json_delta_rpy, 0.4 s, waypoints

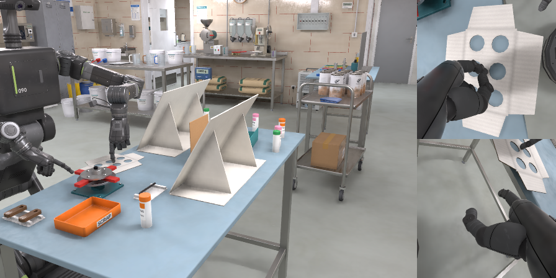R 273 -133 821, -3 -3 -100, 74 67 -4, 9, tips 61 67 99, 27 143 97, 5 40 64, -10 38 59, -21 37 55. L 438 104 904, -25 45 -86, -42 75 51, 0, tips 33 -78 94, 28 -109 121, 5 -40 64, -10 -37 59, -22 -37 55. Base. Camera 1470 -910 1380, -49 82 -30, 86 51 -1

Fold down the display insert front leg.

{"right": {"position": {"x": -17.0, "y": 64.2, "z": 4.1}, "rotation": {"roll": -1.9, "pitch": 1.8, "yaw": -8.2}, "thumb": {"thumb_x": 0.0, "thumb_y": -0.1, "thumb_z": 0.0}, "middle": {"middle_x": 0.0, "middle_y": 0.0, "middle_z": -0.1}, "ring": {"ring_x": -0.2, "ring_y": -0.1, "ring_z": 0.1}, "little": {"little_x": 0.3, "little_y": 0.1, "little_z": -0.1}}, "left": {"position": {"x": -1.2, "y": 1.2, "z": -2.6}, "rotation": {"roll": 0.6, "pitch": 0.4, "yaw": -0.1}, "thumb": {"thumb_x": 0.0, "thumb_y": 0.1, "thumb_z": 0.0}, "index": {"index_x": 0.3, "index_y": -2.8, "index_z": -1.0}, "middle": {"middle_x": 0.0, "middle_y": 0.5, "middle_z": 0.4}, "ring": {"ring_x": 0.1, "ring_y": -0.3, "ring_z": 0.4}, "little": {"little_x": 0.4, "little_y": -0.2, "little_z": -0.3}}, "base": {"forward": 0.0, "left": 0.1, "turn_left": 0.0}}
